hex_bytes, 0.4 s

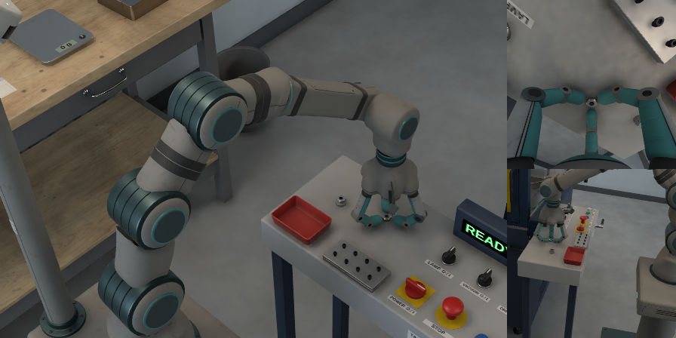R 202 1339 1210, 0 100 0, -83 0 56, 27, tips 0 -24 161, 20 11 161, -21 12 161. Camera 1338, -4 70 72, 100 6 0

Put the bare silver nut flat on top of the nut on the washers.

800800816800800800E608008417FF7CA7E57FE8377E57FD
